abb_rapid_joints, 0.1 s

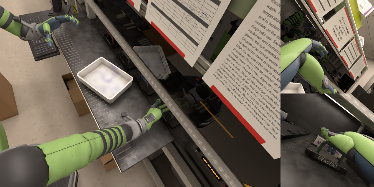R joints 3 48 -3 95 -2 -43 -16, 871 -257 1003, 68 0 -74, 74 0 68, 0, tips 73 112 91, 22 81 122, 4 84 130. L joints 0 17 -16 127 -61 -80 96, 591 167 1281, 20 -97 11, -90 -23 -37, 118, tips 15 27 141, 23 -110 144, 6 -110 144. Torso joints 512. Camera 525 -479 1725, 36 45 -82, 85 -52 10
T_ROB_R: MoveAbsJ [2.6,47.7,-3.3,94.6,-2.3,-42.8,-16.4], vmax, fine, tool0;
T_ROB_R: g_MoveTo 0.0;
T_ROB_R: Set_thumb [73.1,111.9,91.4];
T_ROB_R: Set_index [22.4,80.9,122.1];
T_ROB_R: Set_middle [4.4,84.1,129.5];
T_ROB_L: MoveAbsJ [-0.5,16.7,-16.2,126.5,-61.0,-79.6,96.0], vmax, fine, tool0;
T_ROB_L: g_MoveTo 118.1;
T_ROB_L: Set_thumb [15.1,27.5,140.9];
T_ROB_L: Set_index [23.2,-110.2,143.8];
T_ROB_L: Set_middle [6.1,-110.3,143.7];
Set_torso [511.8];

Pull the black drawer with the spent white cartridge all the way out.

T_ROB_R: MoveAbsJ [2.5,43.3,-3.6,103.9,-2.1,-46.5,-16.6], vmax, fine, tool0;
T_ROB_R: Set_index [22.2,79.6,121.2];
T_ROB_R: Set_middle [4.3,84.0,129.5];
